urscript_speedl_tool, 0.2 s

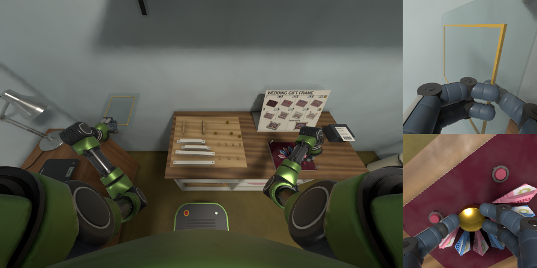R 606 792 319, 0 100 -1, -87 1 50, 25, tips 0 -21 144, 12 20 146, -12 22 146. L -485 593 458, -1 38 93, 0 93 -38, 0, tips 0 24 145, 12 19 116, -12 19 116. Base. Head 0 57. Camera 1654, 0 85 53, 100 0 0

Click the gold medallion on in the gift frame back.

speedl(in_tool([0.008, 0.010, 0.060, -0.02, -0.03, 0.00]), a=5) # right
rq_move(235) # right
set_thumb([0.000, 0.000, 0.000]) # right
set_index([0.000, 0.000, 0.000]) # right
set_middle([0.000, 0.000, 0.000]) # right
speedl(in_tool([0.000, 0.000, 0.000, 0.00, 0.00, 0.00]), a=5) # left
rq_move(254) # left
set_thumb([0.000, 0.000, 0.000]) # left
set_index([0.000, 0.000, 0.000]) # left
set_middle([0.000, 0.000, 0.000]) # left
set_base([0.000, 0.000, 0.00])
set_head([0.00, 0.00])
